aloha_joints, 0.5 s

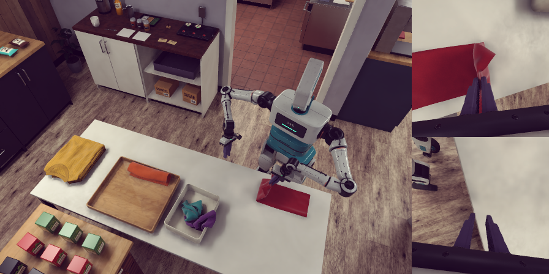R joints 8 73 -25 131 64 -75 -42, 358 -299 71, 21 14 -97, 98 -4 20, 26. L joints 76 44 -86 127 74 -75 103, 369 79 127, 11 -27 -96, 33 -90 29, 6. Torso joints 404. Base. Camera 1344 398 1721, -47 -43 -77, -67 74 -1
[1.324, 0.774, -1.504, 2.212, 1.293, -1.300, 1.794, 0.05, 0.141, 1.280, -0.433, 2.281, 1.113, -1.306, -0.735, 0.20, 0.404, 0.000, 0.000, 0.000]

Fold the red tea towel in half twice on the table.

[1.157, 1.281, -1.486, 2.388, 1.311, -0.975, 1.460, 0.05, 0.143, 1.279, -0.434, 2.282, 1.111, -1.308, -0.733, 0.20, 0.404, 0.000, 0.000, 0.000]
